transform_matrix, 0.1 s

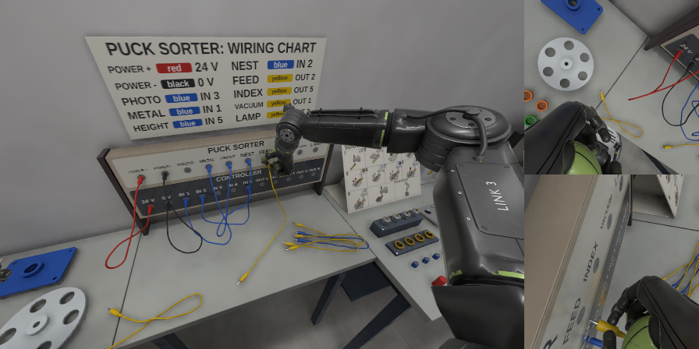R 620 -202 249, 52 55 -65, 0 -77 -64, 1, tips 17 33 108, 19 53 110, 6 45 63, -10 44 56, -22 42 51. L 349 299 326, -4 -87 -49, -37 -44 82, 14, tips 17 -26 106, 17 -68 108, 7 -44 74, -10 -40 66, -21 -39 59. Base. Head -17 36. Camera 107 -24 609, 77 -24 -59, -29 -96 0
right matrix: 0.853 0.003 0.523 0.620 -0.334 -0.766 0.549 -0.202 0.402 -0.642 -0.653 0.249; gripper: 0.001; thumb: 0.017 0.033 0.108; index: 0.019 0.053 0.110; middle: 0.006 0.045 0.063; ring: -0.010 0.044 0.056; little: -0.022 0.042 0.051
left matrix: 0.927 -0.371 -0.044 0.349 -0.217 -0.440 -0.871 0.299 0.304 0.818 -0.489 0.326; gripper: 0.014; thumb: 0.017 -0.026 0.106; index: 0.017 -0.068 0.108; middle: 0.007 -0.044 0.074; ring: -0.010 -0.040 0.066; little: -0.021 -0.039 0.059
base: 0.000 0.000 0.000
head: -0.297 0.627

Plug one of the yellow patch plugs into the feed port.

right matrix: 0.852 0.006 0.523 0.620 -0.333 -0.766 0.550 -0.202 0.404 -0.643 -0.651 0.249; gripper: 0.000; thumb: 0.017 0.039 0.104; index: 0.022 0.040 0.100; middle: 0.006 0.045 0.062; ring: -0.010 0.043 0.056
left matrix: 0.927 -0.372 -0.044 0.349 -0.218 -0.440 -0.871 0.299 0.304 0.817 -0.489 0.326; ring: -0.010 -0.040 0.065
